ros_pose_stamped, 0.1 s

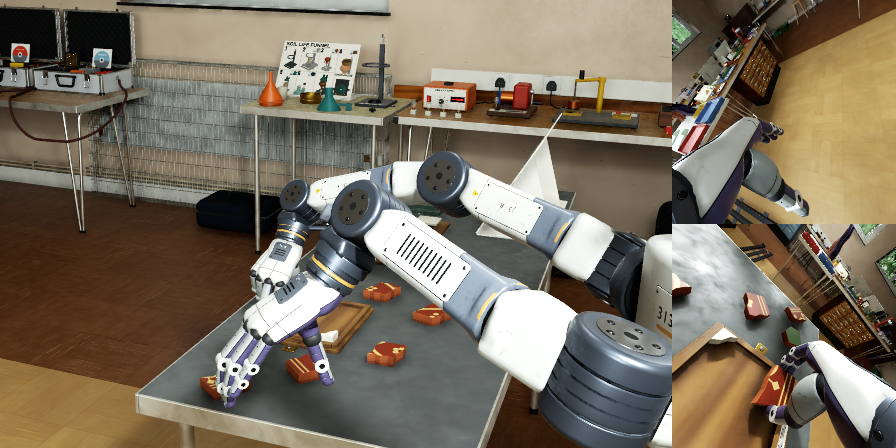R 497 -674 39, 9 -6 -99, 60 80 1, 52, tips 15 10 124, 24 77 125, 6 77 125, -10 43 56, -22 42 51. L 619 -89 218, 0 0 -100, -100 0 0, 96, tips 15 12 123, 21 -106 124, 4 -106 125, -13 -107 122, -28 -104 102. Base. Camera 796 766 688, -26 -92 -30, -96 27 2
right_pose: {position: {x: 0.4969, y: -0.6737, z: 0.0395}, orientation: {x: 0.319, y: 0.946, z: -0.015, w: 0.051}}
right_gripper: {position: 0.0518}
right_thumb: {thumb_x: 0.0150, thumb_y: 0.0104, thumb_z: 0.1244}
right_index: {index_x: 0.0243, index_y: 0.0770, index_z: 0.1255}
right_middle: {middle_x: 0.0063, middle_y: 0.0774, middle_z: 0.1247}
right_ring: {ring_x: -0.0100, ring_y: 0.0430, ring_z: 0.0559}
right_little: {little_x: -0.0219, little_y: 0.0420, little_z: 0.0506}
left_pose: {position: {x: 0.6191, y: -0.0885, z: 0.2180}, orientation: {x: -0.707, y: 0.707, z: 0.000, w: 0.000}}
left_gripper: {position: 0.0960}
left_thumb: {thumb_x: 0.0150, thumb_y: 0.0120, thumb_z: 0.1231}
left_index: {index_x: 0.0211, index_y: -0.1057, index_z: 0.1242}
left_middle: {middle_x: 0.0040, middle_y: -0.1062, middle_z: 0.1253}
left_ring: {ring_x: -0.0126, ring_y: -0.1069, ring_z: 0.1215}
left_little: {little_x: -0.0282, little_y: -0.1044, little_z: 0.1022}
base: {forward: 0.0000, left: 0.0000, turn_left: 0.000}

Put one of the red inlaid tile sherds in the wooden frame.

right_pose: {position: {x: 0.4969, y: -0.6737, z: 0.0345}, orientation: {x: 0.319, y: 0.946, z: -0.014, w: 0.051}}
right_gripper: {position: 0.0373}
right_thumb: {thumb_x: 0.0168, thumb_y: 0.0345, thumb_z: 0.1213}
right_index: {index_x: 0.0235, index_y: 0.0662, index_z: 0.1236}
right_middle: {middle_x: 0.0063, middle_y: 0.0659, middle_z: 0.1214}
right_ring: {ring_x: -0.0101, ring_y: 0.0432, ring_z: 0.0558}
right_little: {little_x: -0.0215, little_y: 0.0421, little_z: 0.0505}
left_pose: {position: {x: 0.6190, y: -0.0884, z: 0.2179}, orientation: {x: -0.707, y: 0.707, z: 0.000, w: 0.000}}
